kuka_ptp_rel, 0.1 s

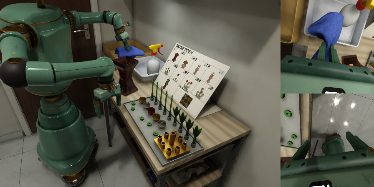R joints 91 61 -92 102 -126 98 -133, 484 -333 894, 1 0 -100, -57 -82 0, 110. L joints 96 47 -82 119 112 -125 145, 494 229 1001, 33 20 -92, 53 -85 1, 12. Torso joints 293. Base. Camera 672 -971 1393, -6 84 -53, 100 8 1

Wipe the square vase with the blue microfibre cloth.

R: PTP_REL {A1 0.02, A2 -0.16, A3 -0.02, A4 -0.11, A5 -0.03, A6 0.07, A7 0.02}
L: PTP_REL {A1 -0.14, A2 0.08, A3 0.10, A4 -0.11, A5 -0.13, A6 0.10, A7 -0.25}
L: GRIP(6.6)
SET_base({forward -4.4, left -12.6, turn_left 1.38})
